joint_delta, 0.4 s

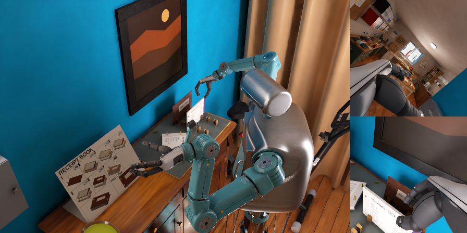R joints 52 113 -77 94 144 -30 -25, 331 -595 207, 18 34 -92, 95 -30 8, 31, tips 15 23 124, 21 69 125, 4 70 125. L joints 65 32 1 128 -1 -105 102, 465 408 611, 99 -11 0, -11 -99 0, 96, tips 15 12 123, 21 -106 124, 4 -106 125. Torso joints 514. Base. Camera 229 1176 1339, 12 -80 -59, -99 -13 -3

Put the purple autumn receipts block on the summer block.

R518479464463480523590499t500500500i500500500 L498500501501500501500500 B500500500
